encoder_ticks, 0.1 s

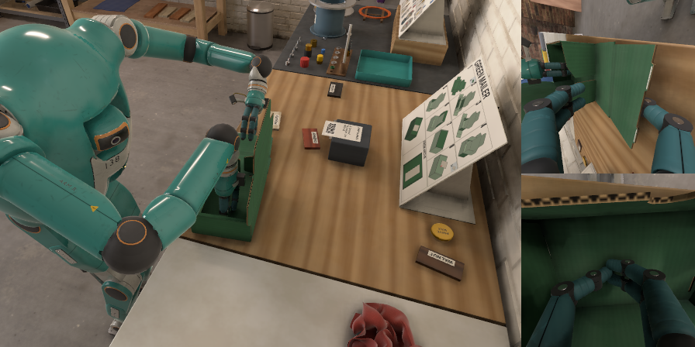R joints 87 38 -67 104 75 -90 -9, 434 -27 15, 0 4 -100, -2 100 4, 0, tips 0 -3 140, 12 5 142, -12 5 142. L joints 30 63 -10 103 111 -74 -69, 430 228 47, 1 -79 -61, -1 61 -79, 66, tips 0 42 145, 12 -40 147, -12 -40 146. Torso joints 431. Base. Camera 631 -620 742, -14 71 -70, 98 20 1
3033,2485,1281,3234,2900,1027,1949,0,0,-3,140,12,5,142,-12,5,142,2390,2767,1931,3220,3310,1210,1268,66,0,42,145,12,-40,147,-12,-40,146,431,0,0,2048

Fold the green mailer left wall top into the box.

3029,2485,1278,3229,2896,1031,1944,14,0,-15,145,12,15,147,-12,16,147,2405,2784,1926,3233,3324,1217,1286,66,0,43,145,12,-41,147,-12,-41,147,430,0,0,2048
